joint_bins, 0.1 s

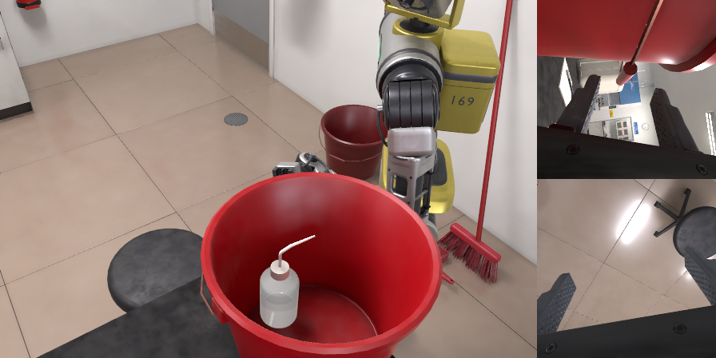R joints 149 50 -109 93 130 -115 46, 349 -265 1337, 0 0 -100, 0 100 0, 110. L joints -11 11 -34 114 -102 -110 -28, 290 300 1011, 22 96 19, 20 -23 95, 52. Torso joints 485. Camera 156 1048 1725, 14 -75 -64, -98 -19 1

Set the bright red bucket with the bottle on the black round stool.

128 128 128 128 128 128 128 255 129 124 136 125 128 133 129 73 128
